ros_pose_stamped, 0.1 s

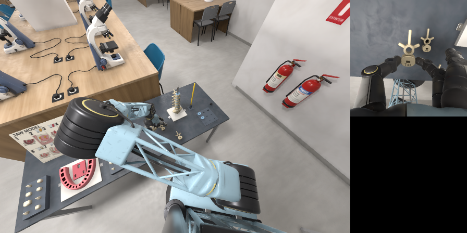R 428 461 125, 3 -1 -100, 66 -75 3, 33, tips 0 -30 175, 30 99 175, 0 26 178, -30 99 175. Camera 9 215 998, 54 9 -84, 16 -99 0
pose: {position: {x: 0.4283, y: 0.4614, z: 0.1252}, orientation: {x: 0.936, y: 0.352, z: 0.013, w: 0.011}}
gripper: {position: 0.0329}
thumb: {thumb_x: 0.0000, thumb_y: -0.0303, thumb_z: 0.1755}
index: {index_x: 0.0303, index_y: 0.0992, index_z: 0.1750}
middle: {middle_x: 0.0000, middle_y: 0.0259, middle_z: 0.1777}
ring: {ring_x: -0.0303, ring_y: 0.0994, ring_z: 0.1748}

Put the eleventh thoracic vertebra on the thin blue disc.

pose: {position: {x: 0.4492, y: 0.4387, z: 0.1658}, orientation: {x: 0.939, y: 0.343, z: 0.018, w: 0.007}}
gripper: {position: 0.0179}
thumb: {thumb_x: 0.0000, thumb_y: -0.0175, thumb_z: 0.1717}
index: {index_x: 0.0303, index_y: 0.0989, index_z: 0.1751}
middle: {middle_x: 0.0000, middle_y: 0.0062, middle_z: 0.1712}
ring: {ring_x: -0.0303, ring_y: 0.0991, ring_z: 0.1750}
